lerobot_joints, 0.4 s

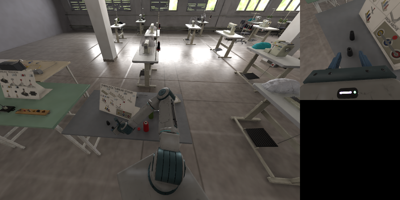R joints 37 83 54 127 10 -51 102, 548 174 84, 66 39 -64, 50 -86 0, 56. Torso joints 612. Base. Head -27 44. Camera -3 113 867, 64 -33 -70, -46 -89 0
{"j1.pos": 36.8, "j2.pos": 83.3, "j3.pos": 54.1, "j4.pos": 127.4, "j5.pos": 9.7, "j6.pos": -50.8, "j7.pos": 102.2, "grip.pos": 51, "t1.pos": 612.0, "forward.pos": 0.0, "left.pos": 0.0, "turn_left.pos": 0.0, "pan.pos": -27.1, "tilt.pos": 44.1}

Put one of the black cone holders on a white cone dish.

{"j1.pos": 36.1, "j2.pos": 84.7, "j3.pos": 53.6, "j4.pos": 126.1, "j5.pos": 8.8, "j6.pos": -50.9, "j7.pos": 102.2, "grip.pos": 51, "t1.pos": 612.0, "forward.pos": 0.0, "left.pos": 0.0, "turn_left.pos": 0.0, "pan.pos": -27.0, "tilt.pos": 44.1}
